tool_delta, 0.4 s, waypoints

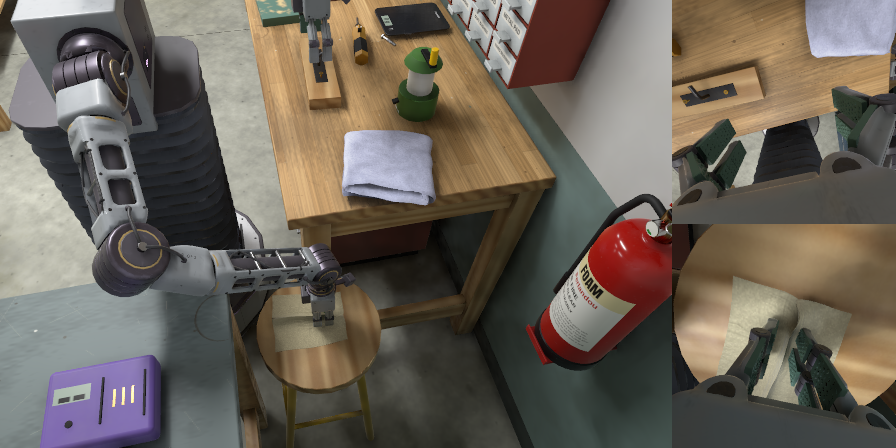R -27 1143 587, 0 100 0, 13 0 -99, 26. L -43 658 1031, 0 100 0, 21 0 -98, 112. Camera 1798, 1 79 61, 100 -1 0

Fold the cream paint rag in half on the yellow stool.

R496501502500500500483 L500500500500500500500
